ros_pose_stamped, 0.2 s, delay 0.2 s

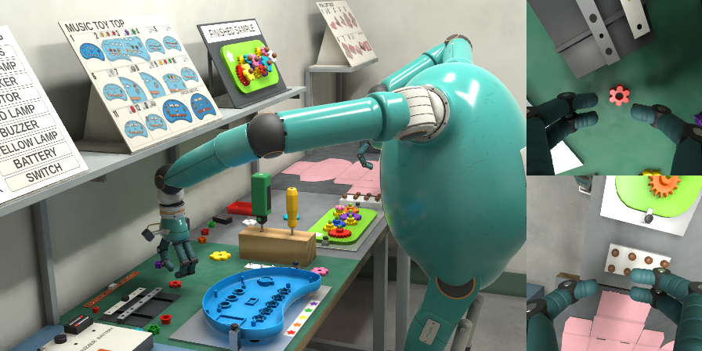R 281 -359 124, 0 0 -100, 94 35 0, 34, tips 0 -26 130, 12 25 131, -12 24 131. L 523 444 34, 0 0 -100, 91 -41 0, 35, tips 0 27 130, 12 -25 131, -12 -25 130. Base. Camera -389 1736 677, 45 -86 -25, -89 -45 -3
right_pose: {position: {x: 0.2810, y: -0.3591, z: 0.1240}, orientation: {x: -0.571, y: -0.821, z: -0.001, w: 0.000}}
right_gripper: {position: 0.0335}
right_thumb: {thumb_x: 0.0000, thumb_y: -0.0261, thumb_z: 0.1298}
right_index: {index_x: 0.0115, index_y: 0.0247, index_z: 0.1307}
right_middle: {middle_x: -0.0115, middle_y: 0.0243, middle_z: 0.1306}
left_pose: {position: {x: 0.5228, y: 0.4439, z: 0.0335}, orientation: {x: -0.841, y: -0.541, z: 0.000, w: 0.003}}
left_gripper: {position: 0.0346}
left_thumb: {thumb_x: 0.0000, thumb_y: 0.0266, thumb_z: 0.1297}
left_index: {index_x: 0.0115, index_y: -0.0252, index_z: 0.1307}
left_middle: {middle_x: -0.0115, middle_y: -0.0251, middle_z: 0.1305}
base: {forward: 0.0000, left: 0.0000, turn_left: 0.000}

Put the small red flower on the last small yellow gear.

right_pose: {position: {x: 0.2815, y: -0.3587, z: 0.1240}, orientation: {x: -0.571, y: -0.821, z: -0.001, w: 0.000}}
right_gripper: {position: 0.0331}
right_thumb: {thumb_x: 0.0000, thumb_y: -0.0260, thumb_z: 0.1298}
right_index: {index_x: 0.0115, index_y: 0.0240, index_z: 0.1306}
right_middle: {middle_x: -0.0115, middle_y: 0.0242, middle_z: 0.1305}
left_pose: {position: {x: 0.5247, y: 0.4432, z: 0.0335}, orientation: {x: -0.841, y: -0.541, z: 0.001, w: 0.003}}
left_gripper: {position: 0.0345}
left_thumb: {thumb_x: 0.0000, thumb_y: 0.0265, thumb_z: 0.1297}
left_index: {index_x: 0.0115, index_y: -0.0251, index_z: 0.1306}
left_middle: {middle_x: -0.0115, middle_y: -0.0252, middle_z: 0.1304}
base: {forward: 0.0002, left: 0.0001, turn_left: 0.000}
